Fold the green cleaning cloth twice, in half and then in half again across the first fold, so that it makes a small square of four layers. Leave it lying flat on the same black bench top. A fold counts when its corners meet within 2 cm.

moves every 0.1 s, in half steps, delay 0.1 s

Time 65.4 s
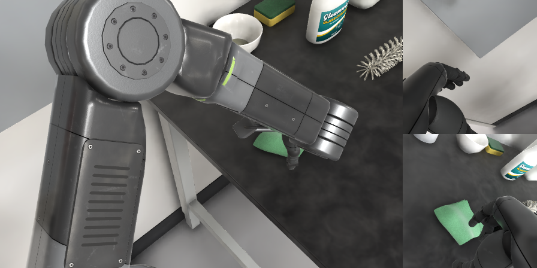C553 R530656361500600500508500600035t515513625i515582626m507544574r490541566l478539559e477556320 L376623298500600500564500424096t515512623i521394624m504394625r487393622l472396602e324572238

R513508519500540500500t501511499i501489499m500500499r500500499l501500499
R513508519502540499500t500499500i500497500m499500500r500500501l501500500e488510511
R512510516501540498500t500503500i500497500e488510511
R511510514501540498500t501511498i501488497m500500499r500500499e486510511
R509512513501538498500t500502500i499500500m501500500r500499500
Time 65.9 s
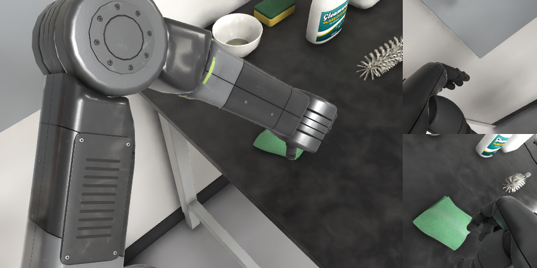C553 R534659365500600500541500591026t515518624i516574626m506543574r490540566l479539559e473558323 L376623298500600500564500424096t515512623i521394624m504394625r487393622l472396602e324572238

R505512510502538501500r500499500
R504512507500538500500m500500501
R503510505501536498500i500502500r500501500
R501508502501532498500
R502506501501526498500
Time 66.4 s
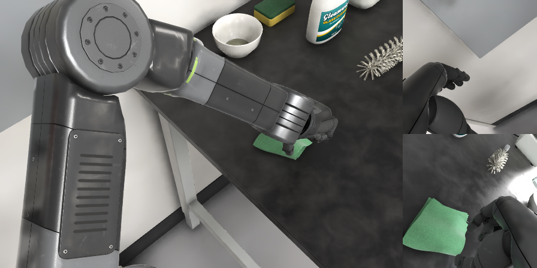C553 R536663368500600500569500572024t515520624i515574625m507543574r490540566l479539559e469561326 L376623298500600500564500424096t515512623i521394624m504394625r487393622l472396602e324572238

R503512503
R505520504500506500500
R509522505
R508516507
R510508509
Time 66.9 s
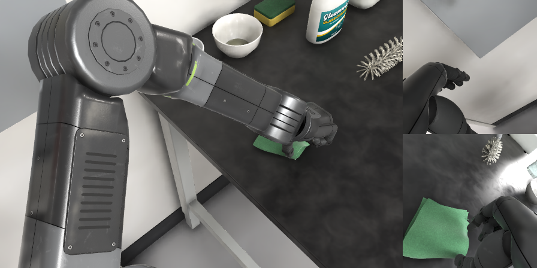C553 R537667370500600500574500567024t515520624i515574625m506543574r490540566l479539559e470565328 L376623298500600500564500424096t515512623i521394624m504394625r487393622l472396602e324572238

R510504507
R508502507
R507500506e520502497
Re515502498
hold
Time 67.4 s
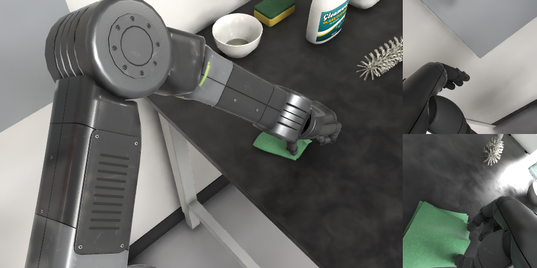C553 R539668371500600500574500567024t515520624i515574625m506543574r490540566l479539559e473566328 L376623298500600500564500424096t515512623i521394624m504394625r487393622l472396602e324572238

hold
hold
R501504504t500498500i500502500
R503508511t500492500i500508500
R505508512500496500500t500487500i500513500
R504502507500494500500t500489500
